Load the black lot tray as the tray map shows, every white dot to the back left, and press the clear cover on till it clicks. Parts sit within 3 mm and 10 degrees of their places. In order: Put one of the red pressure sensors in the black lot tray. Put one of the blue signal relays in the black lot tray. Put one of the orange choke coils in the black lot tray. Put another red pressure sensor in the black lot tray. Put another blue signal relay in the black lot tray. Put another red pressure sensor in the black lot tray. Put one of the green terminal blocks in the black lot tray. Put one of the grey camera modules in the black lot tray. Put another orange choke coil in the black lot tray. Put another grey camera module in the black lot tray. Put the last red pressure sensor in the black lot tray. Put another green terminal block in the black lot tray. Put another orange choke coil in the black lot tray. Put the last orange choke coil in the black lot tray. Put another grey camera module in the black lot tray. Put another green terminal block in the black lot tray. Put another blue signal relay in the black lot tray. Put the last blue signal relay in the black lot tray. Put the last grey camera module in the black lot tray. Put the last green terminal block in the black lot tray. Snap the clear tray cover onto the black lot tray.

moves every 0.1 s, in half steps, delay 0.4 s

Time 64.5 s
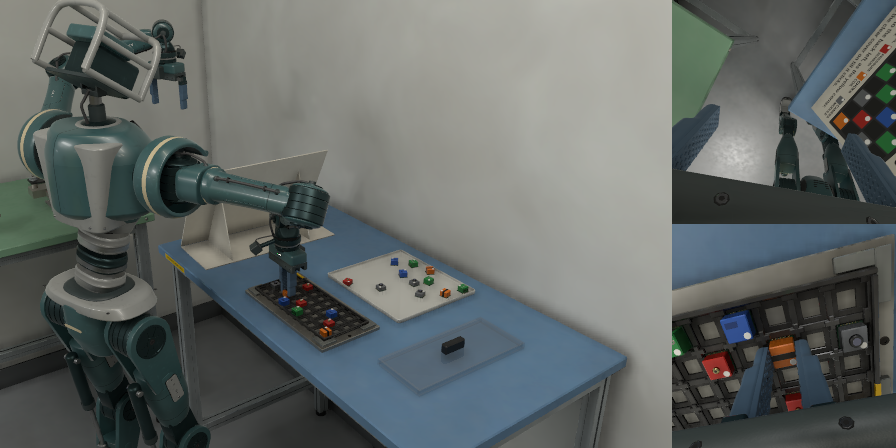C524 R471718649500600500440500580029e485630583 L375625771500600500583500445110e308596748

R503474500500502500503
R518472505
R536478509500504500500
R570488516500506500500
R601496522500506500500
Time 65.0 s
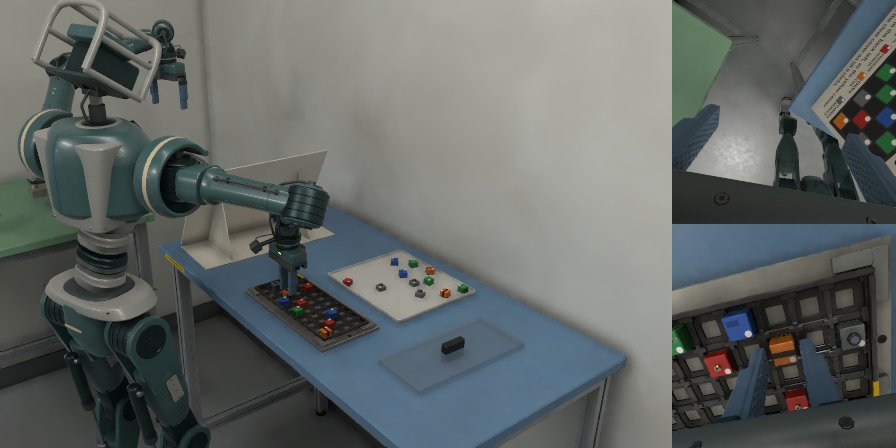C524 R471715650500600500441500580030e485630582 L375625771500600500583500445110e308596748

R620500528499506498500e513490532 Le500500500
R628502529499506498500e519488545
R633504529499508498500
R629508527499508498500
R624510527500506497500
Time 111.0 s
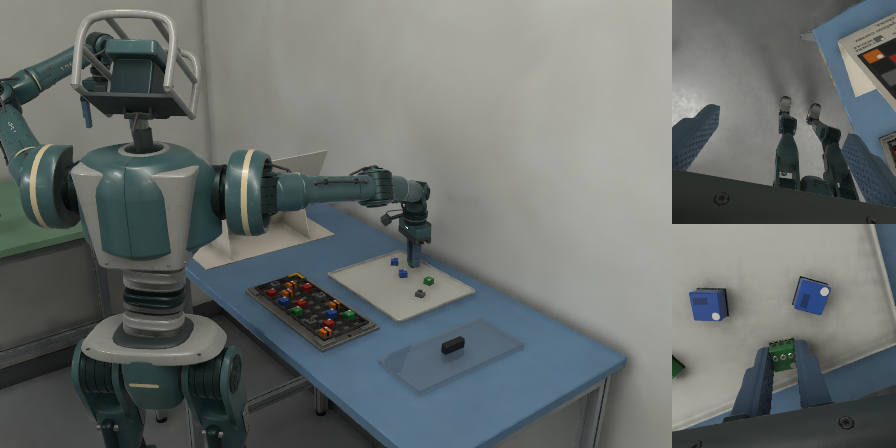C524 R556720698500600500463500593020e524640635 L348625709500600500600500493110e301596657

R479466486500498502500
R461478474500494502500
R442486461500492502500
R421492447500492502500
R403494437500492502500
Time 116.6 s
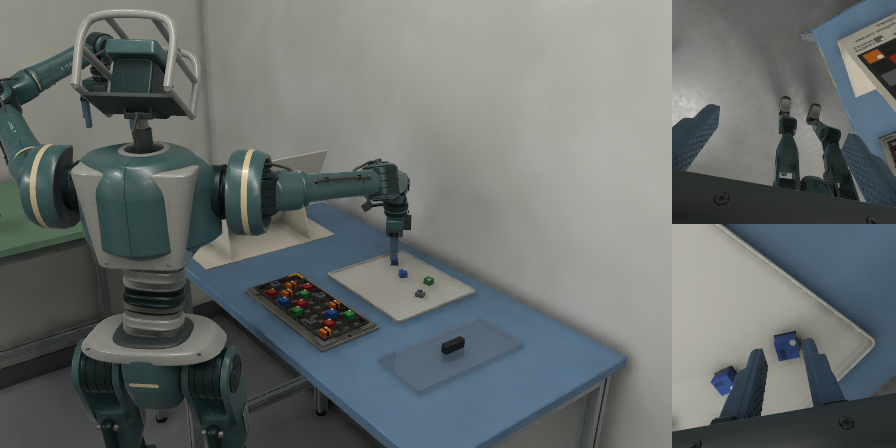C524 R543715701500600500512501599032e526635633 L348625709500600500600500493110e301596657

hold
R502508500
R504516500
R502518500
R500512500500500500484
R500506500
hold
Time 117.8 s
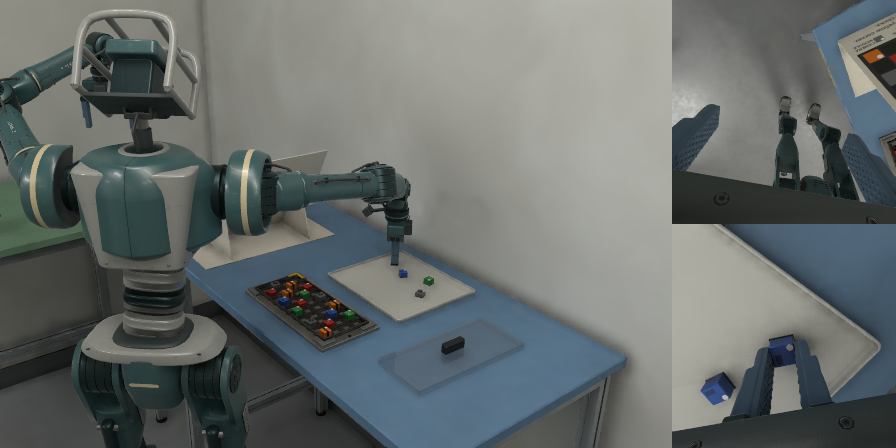C524 R543719701500600500511500599020e525637634 L348625709500600500600500493110e301596657

R477464490500512500500
R454476480500522500500
R431486471500528502500
R410494461500530502500
R395496456500532502500e515482470
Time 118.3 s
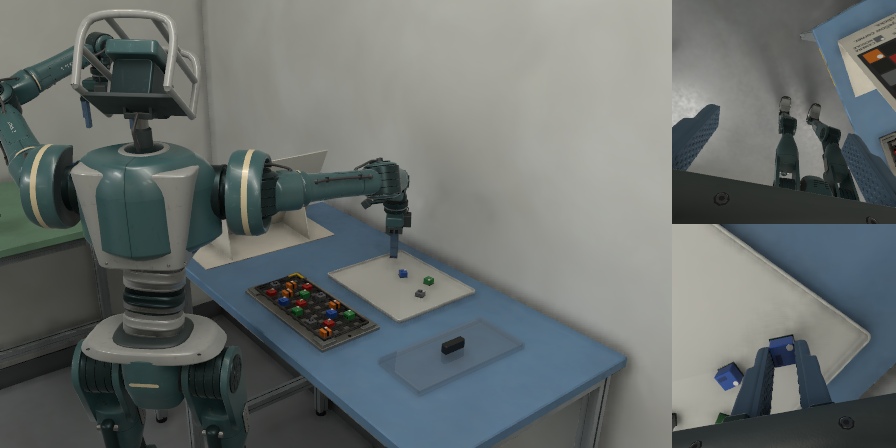C524 R541711700500600500515500599020e528633630 L348625709500600500600500493110e301596657

R387500451500532502500e510484479
R387500451498532502500e506494483
R387502451498534502500
R387504451498534502500
R387504451498532500500
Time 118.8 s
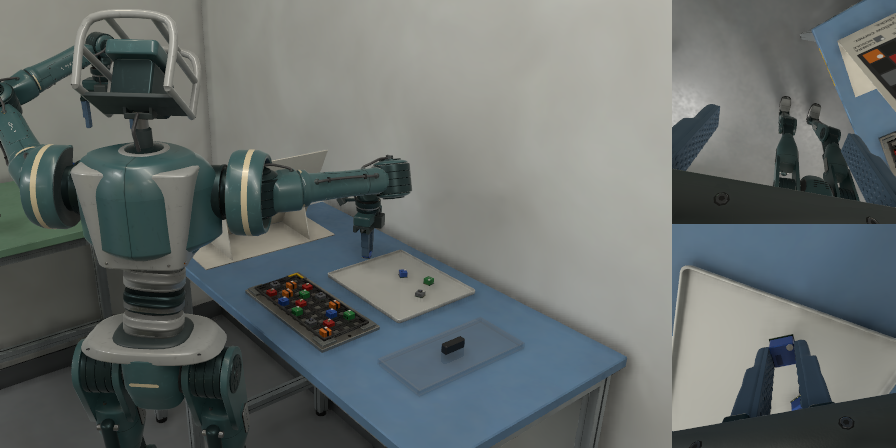C524 R517709690500600501542499591020e532628621 L348625709500600500600500493110e301596657

R389504453500532500500
R403502457500534502500
R422502465498532502500
R445504475498524502500
R466508485500516500500e490502519
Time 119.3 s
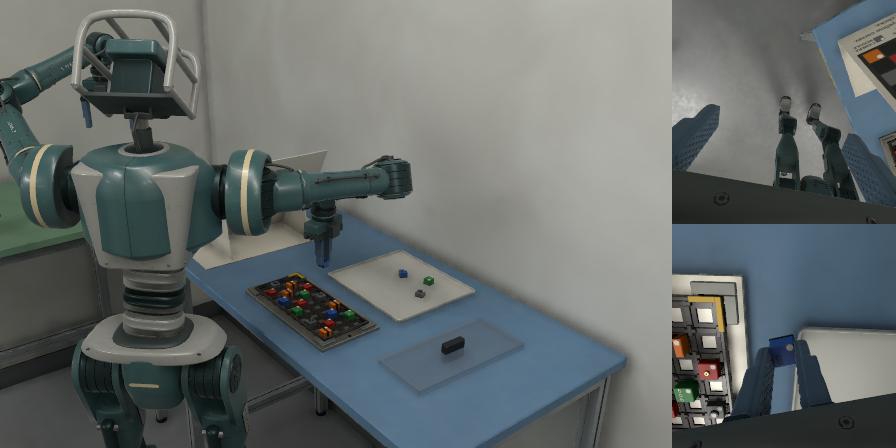C524 R487710677501600500567499574020e532630622 L348625709500600500600500493110e301596657

R483518494500510500500e493500515
R494526499
R500518500
hold
hold
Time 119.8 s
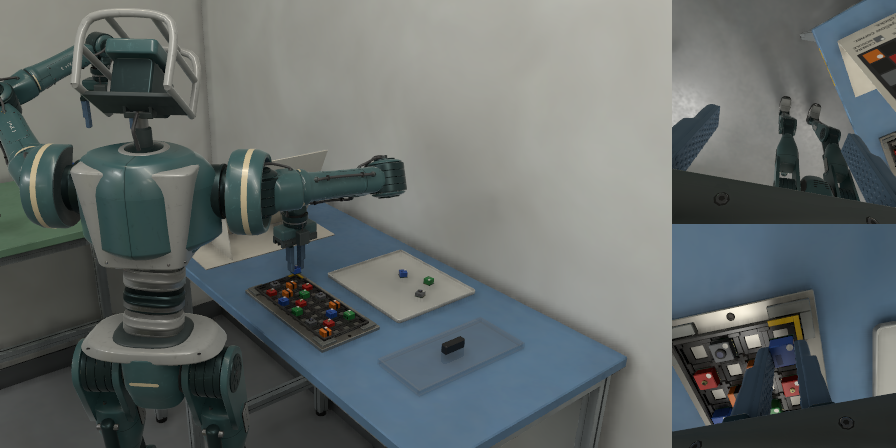C524 R474712671500600500580500560020e529631628 L348625709500600500600500493110e301596657

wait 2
R502506500
R502510500500498500500
R500510500
R500510500
hold
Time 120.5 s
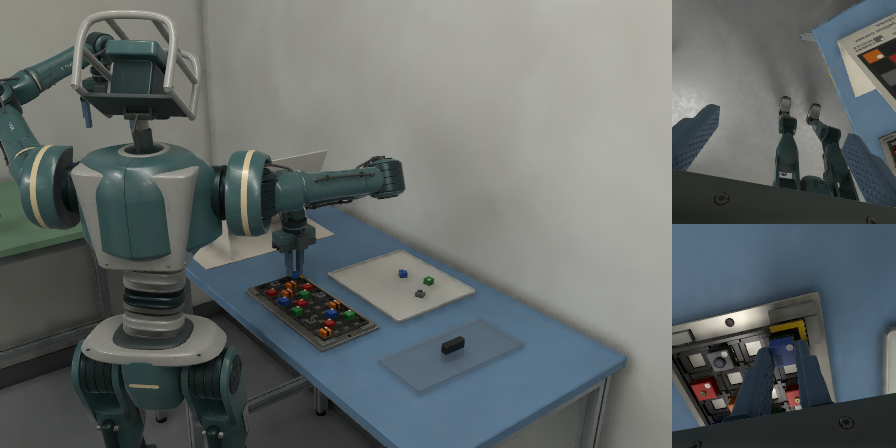C524 R474714671500600500580500560020e529632629 L348625709500600500600500493110e301596657

R500504500500500500515
R500502500500500500509
hold
hold
R500496500
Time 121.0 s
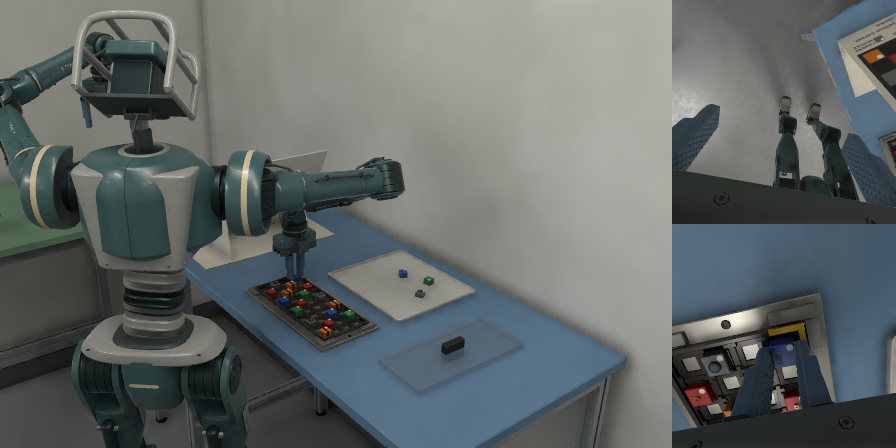C524 R474717671500600500580500560020e528633629 L348625709500600500600500493110e301596657

R500484500
R500472500500500500503
R500462500
R500460500
R500474500
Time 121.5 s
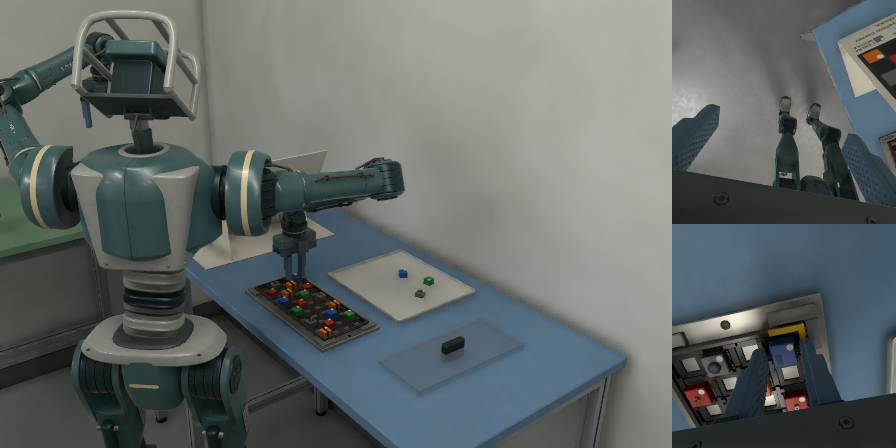C524 R474716671500600500580500560029e529632629 L348625709500600500600500493110e301596657

hold
hold
hold
hold
hold
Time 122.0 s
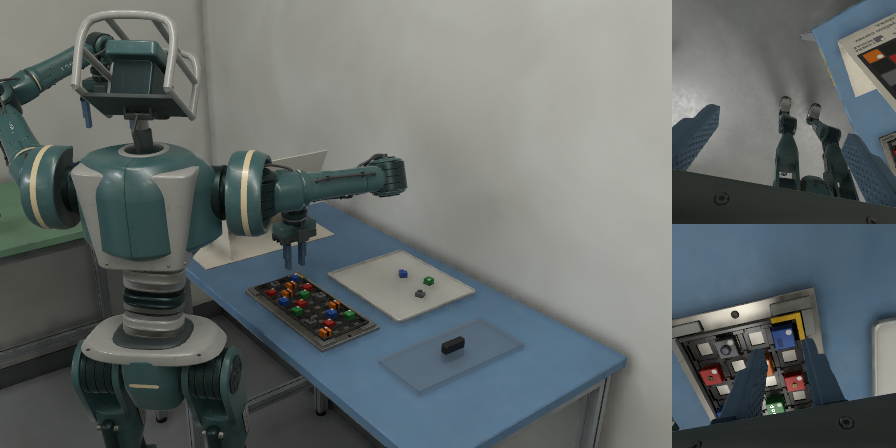C524 R474708671500600500580500560032e530630627 L348625709500600500600500493110e301596657

B500500496
B500499483
B501498466
B502497450
B502497440
B501497435
B501497436
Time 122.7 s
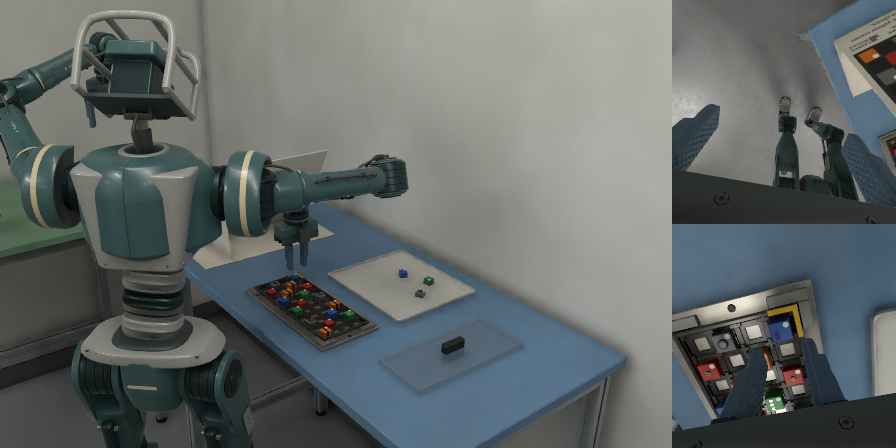C524 R478708667500600500583500556032e532630621 L354625712501600500599500489110e305596662

B502497442
B502497455
B501498471
hold
hold
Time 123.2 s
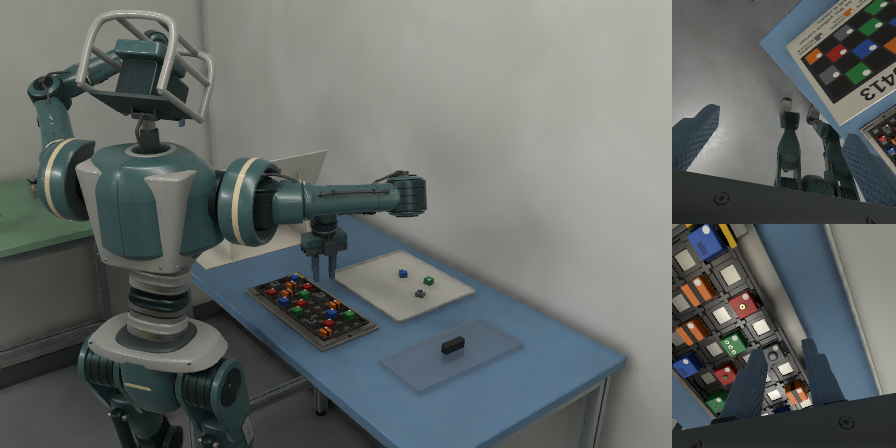C524 R497708649500600500593500536032e539630591 L387625720500600500594500466110e327596682

hold
hold
hold
hold
hold
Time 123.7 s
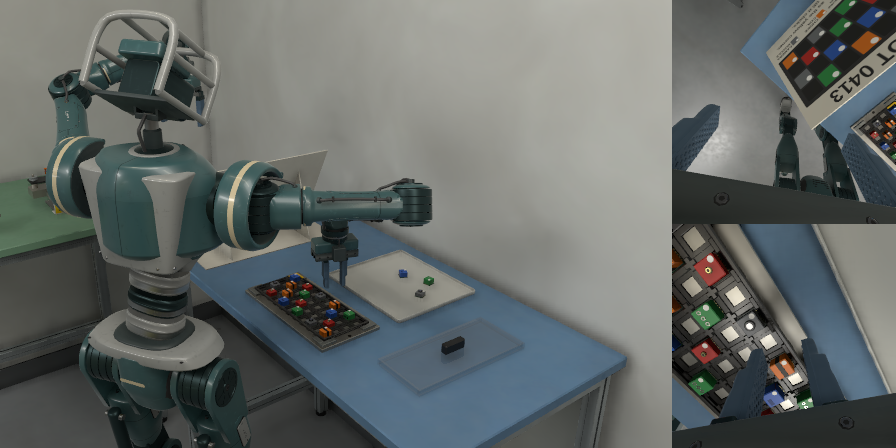C524 R500708644500600500595500531032e539630584 L394625721500600500592500462110e333596686

R501500502
R513502509500502500500
R528504523500504500500
R553506544500508500500
R577508564500510500500
R594512576500510500500
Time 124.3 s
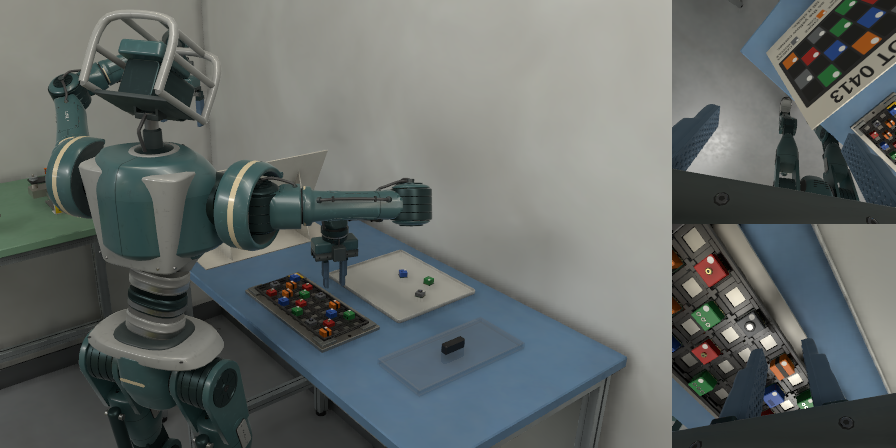C524 R501709644500600500595500531032e539630584 L394625721500600500592500462110e333596686

R601512582502508499500
R602510584502508499500
R602506584502510499500e480506566
R597506579501510497500
R589506571501508497500
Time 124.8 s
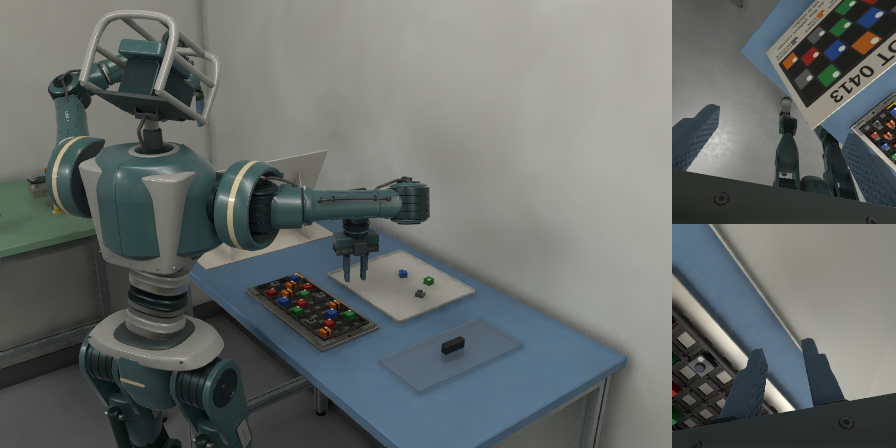C524 R519711659500600499597501524032e538632592 L394625720500600500592500462110e333596686

R565510552501506497500
R542508534501506497500
R518506516
hold
hold
